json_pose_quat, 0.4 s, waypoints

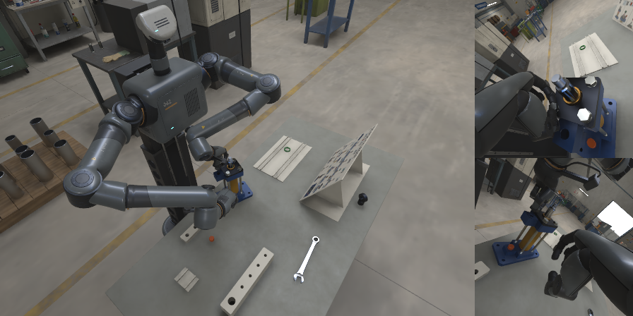R 435 -123 975, -7 27 -96, -22 94 28, 11, tips 17 27 107, 26 66 109, 6 44 75, -13 40 66. L 277 23 982, 2 3 -100, 35 -94 -2, 0, tips 16 -36 105, 25 -55 108, 6 -45 63, -14 -43 56. Base. Camera 884 -540 1839, -48 53 -70, 78 63 -6
{"right": {"position": [0.435, -0.123, 0.975], "rotation": [0.019, 0.113, -0.984, -0.139], "gripper": 0.011, "thumb": [0.017, 0.027, 0.107], "index": [0.026, 0.066, 0.109], "middle": [0.006, 0.044, 0.075], "ring": [-0.013, 0.040, 0.066]}, "left": {"position": [0.277, 0.023, 0.982], "rotation": [0.014, -0.984, -0.176, -0.011], "gripper": 0.000, "thumb": [0.016, -0.036, 0.105], "index": [0.025, -0.055, 0.108], "middle": [0.006, -0.045, 0.063], "ring": [-0.014, -0.043, 0.056]}, "base": [0.000, 0.000, 0.000]}

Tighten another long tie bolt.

{"right": {"position": [0.435, -0.123, 0.974], "index": [0.026, 0.066, 0.108]}, "left": {"rotation": [0.013, -0.987, -0.159, -0.004], "thumb": [0.019, -0.047, 0.101], "index": [0.024, -0.043, 0.100], "middle": [0.006, -0.045, 0.064], "ring": [-0.013, -0.042, 0.057]}}
